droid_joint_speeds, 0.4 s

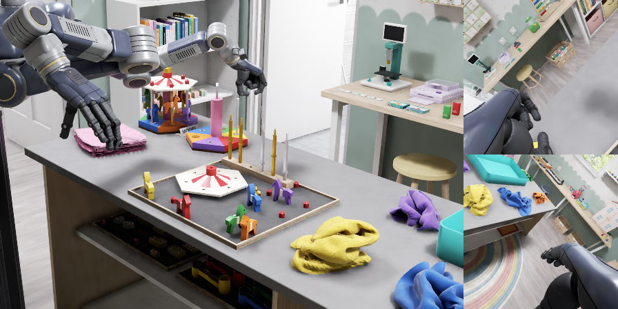R joints 4 106 62 108 -76 -112 -87, 296 -473 385, 1 0 -100, 94 -34 1, 96, tips 15 -12 123, 21 106 124, 4 106 125, -13 107 122, -28 104 102. L joints 47 67 -54 70 29 -83 37, 607 423 225, 3 3 -100, -84 -54 -4, 10, tips 18 -29 106, 18 -65 108, 7 -43 74, -10 -40 66, -21 -39 60. Torso joints 578. Base. Camera 599 -1691 816, -2 94 -35, 100 3 2

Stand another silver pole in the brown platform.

[0.00, 0.00, 0.00, 0.00, 0.00, 0.00, 0.00, 0.00, 0.000, 0.000, 0.000, 0.000, 0.000, 0.000, 0.000, 0.000, 0.000, 0.000, 0.000, 0.000, 0.000, 0.000, 0.000, -0.57, 0.09, -0.07, -0.12, -0.25, -0.35, 0.75, 0.90, 0.000, 0.000, 0.000, 0.000, 0.000, 0.000, 0.000, 0.000, 0.000, 0.000, 0.000, 0.000, 0.000, 0.000, 0.000, -0.001, 0.000, 0.000, 0.000]
